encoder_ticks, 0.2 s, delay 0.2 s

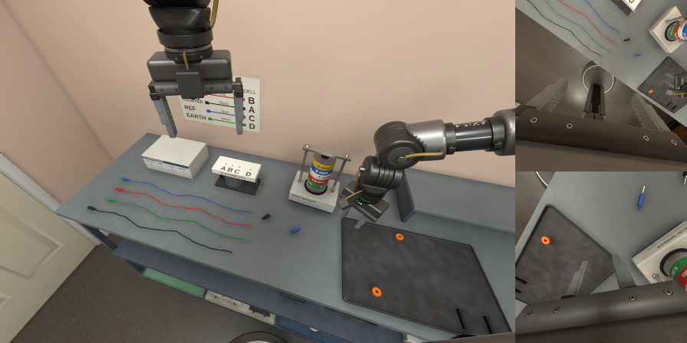R joints 103 46 -124 119 -65 -4 36, 439 -327 185, 0 0 -100, 83 56 0, 39. L joints 157 -1 -138 102 -27 57 -164, 453 60 529, 0 0 -100, 0 -100 0, 110. Torso joints 923. Base. Camera 130 -6 740, 69 -6 -72, -9 -100 0
3216,2572,640,3403,1314,2004,2455,39,3833,2039,478,3209,1735,2695,187,110,923,0,0,2048

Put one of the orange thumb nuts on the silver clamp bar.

3061,2700,639,3508,1341,1810,2117,39,3834,2039,479,3209,1735,2695,186,110,922,0,0,2048
